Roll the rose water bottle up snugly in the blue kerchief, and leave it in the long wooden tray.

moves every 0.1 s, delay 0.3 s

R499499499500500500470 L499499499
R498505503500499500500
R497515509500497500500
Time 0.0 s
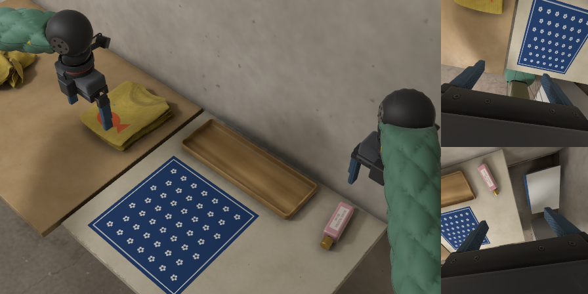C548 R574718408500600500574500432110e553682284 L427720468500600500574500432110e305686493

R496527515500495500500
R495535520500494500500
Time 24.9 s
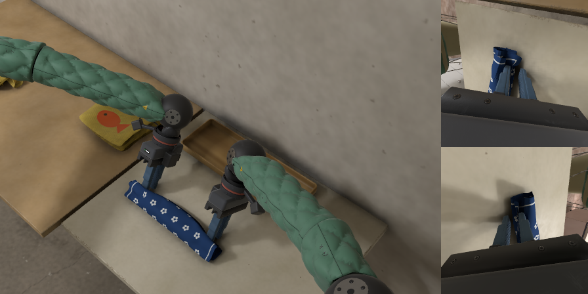C548 R493786430464585460444447437018e549697337 L452787468465585460557553563018e350704503

hold
hold
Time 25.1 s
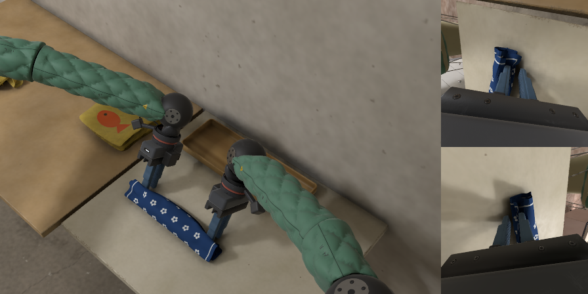C548 R493786430464585460444447437018e549696337 L452786468465585460557553563018e350704503

R503490502500500499540 L502490502500500500540
R504482506501500498540e496494507 L504481506501500499540e506493497
R500479510506500495540e493486506 L497476514506500495540
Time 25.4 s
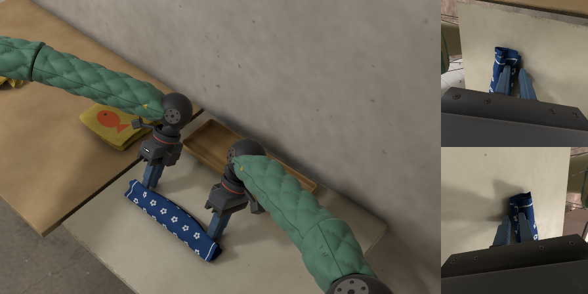C548 R493786430464585460444447437018e549696337 L452786468465585460557553563018e350704503

R494482512511500491540 L488475520511500491540
R488484513514500488527 L480475523514500488533
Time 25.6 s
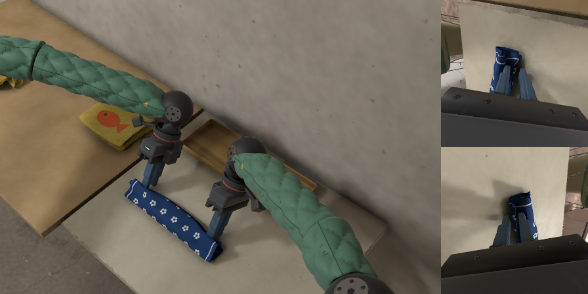C548 R494783431465585460443447437021e548696337 L452784469465585460557553563018e350703503

R483487514515500487500 L474477524514500487500
R475493513514500487500 L467479523513500488500
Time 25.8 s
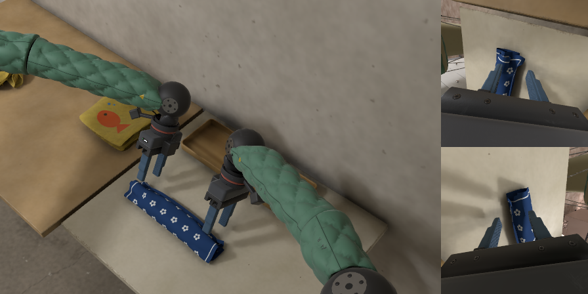C548 R493779434471590467440456433072e546689337 L450778474471590467560544567066e343698502

R466499512514500487500e483479517 L459480521513500489500e442499494
R458504511514500488500e478478523 L454481519512500490500e438502491
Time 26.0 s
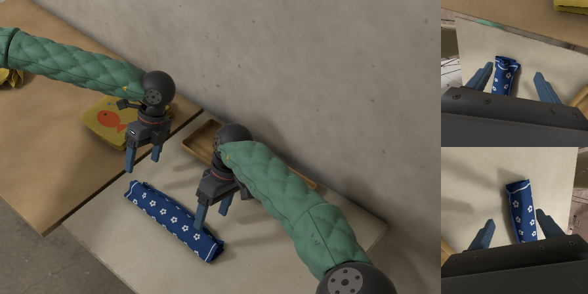C548 R491777437478594475437467430080e545686337 L447774478478594475563533570080e337696501

R457507509512500489500 L453482516510500491500e440510490
R472516504508500493500 L460486512508500493500e450512490
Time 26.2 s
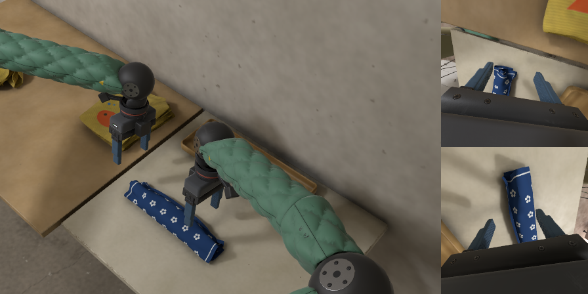C548 R483776440489599488434484426080e540678339 L436769484488598487565518573080e317695499

R490523501 L470489509506500495500
R501525498 L485494504
